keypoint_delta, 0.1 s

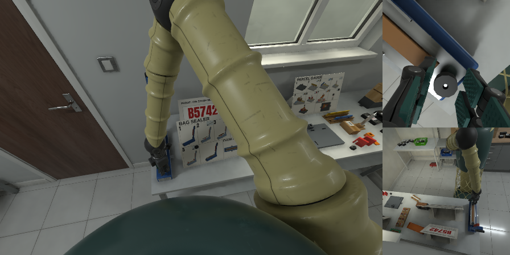R -153 743 357, 0 100 0, 61 0 -79, 36. Base. Head -8 49. Camera 849, 0 76 65, 100 0 0

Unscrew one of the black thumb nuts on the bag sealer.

R499500499509501489491501513 B500500500 E499499
